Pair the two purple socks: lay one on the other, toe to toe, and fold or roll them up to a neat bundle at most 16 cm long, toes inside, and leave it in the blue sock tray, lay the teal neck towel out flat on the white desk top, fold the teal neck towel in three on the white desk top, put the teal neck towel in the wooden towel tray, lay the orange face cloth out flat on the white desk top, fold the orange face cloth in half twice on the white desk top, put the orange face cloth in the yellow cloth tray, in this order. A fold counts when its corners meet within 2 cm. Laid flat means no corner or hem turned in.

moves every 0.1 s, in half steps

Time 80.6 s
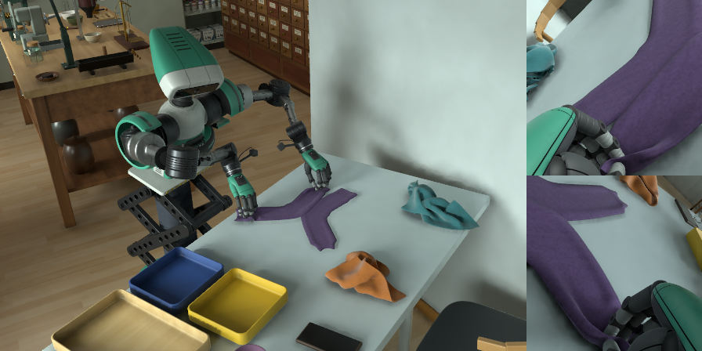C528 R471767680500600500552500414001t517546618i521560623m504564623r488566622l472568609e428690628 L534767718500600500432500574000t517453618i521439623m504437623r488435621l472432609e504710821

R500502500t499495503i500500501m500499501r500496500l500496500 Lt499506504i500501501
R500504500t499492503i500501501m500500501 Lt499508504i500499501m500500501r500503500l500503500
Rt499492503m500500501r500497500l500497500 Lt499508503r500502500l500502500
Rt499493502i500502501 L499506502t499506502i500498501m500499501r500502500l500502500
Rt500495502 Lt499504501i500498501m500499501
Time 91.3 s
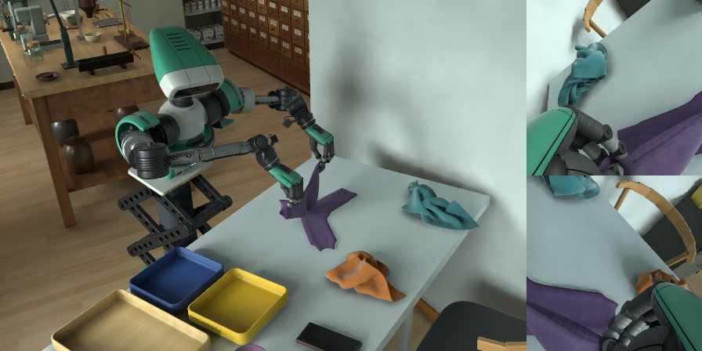C528 R509738645499600500593501463000t516548621i520559626m503554624r488552622l472553609e409683618 L539738712500600500415499552000t514451620i526445625m503443625r488449621l472447609e512713807

R532512489 L527514491
R533514487 L529512490498496499500
R533514487500498500500 L530512488498496499500
R534516485 L530514488501496498500
R534518485 L531516491501496498500
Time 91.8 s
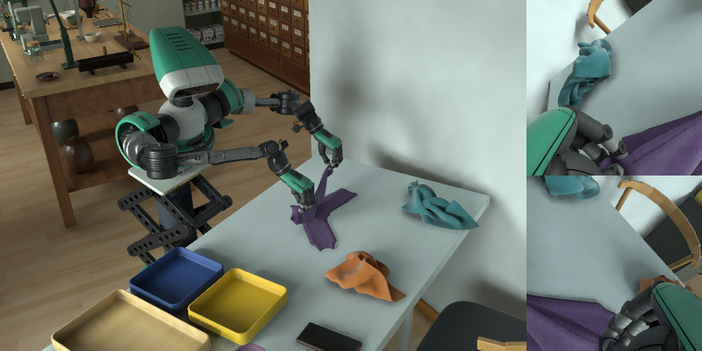C528 R518742642499600500593501464000t516548621i520559626m503554624r488552622l472553609e415685621 L547742709500600501413500549000t514451620i526445625m503443625r488449621l472447609e514716804

R536518486499498497500 L532518489500496500500e506504487
R534520485 L530520488498496499500
R533522487 L530522488498496499500
R533522487 L530524488
R532526489500498500500 L529524490500496500500
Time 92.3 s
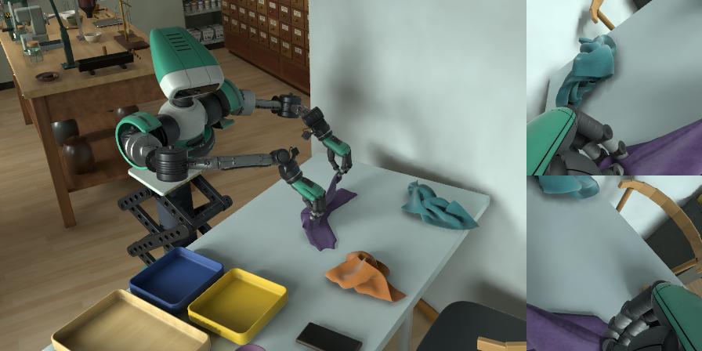C528 R526747638500600500594500465000t516548621i520559626m503554624r488552622l472553609e421688624 L554747706500600500412500547000t514451620i526445625m503443625r488449621l472447609e515718800

R532528489 L527526491
R528528487 L525528490500496500500
R526530488499498497500 L523530489501496498500
R523530489 L520532490501494498500
R519530489500498500500 L520532492498494499500
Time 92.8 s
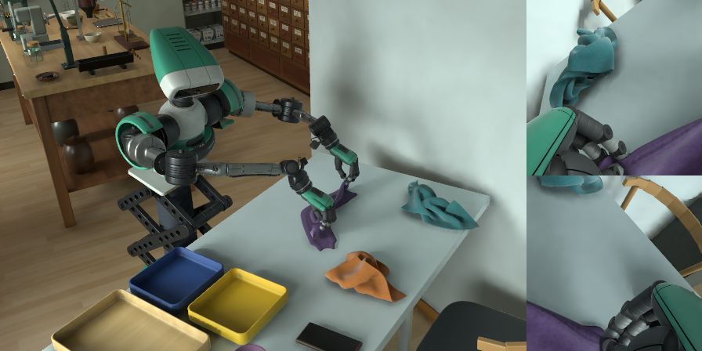C528 R533755635500600500594500467000t516548621i520559626m503554624r488552622l472553609e427693627 L560755704500600501410500544000t514451620i526445625m503443625r488449621l472447609e515721796

R512518493500498500500 L513522495
L505508498
L500498500501500498500
hold
hold
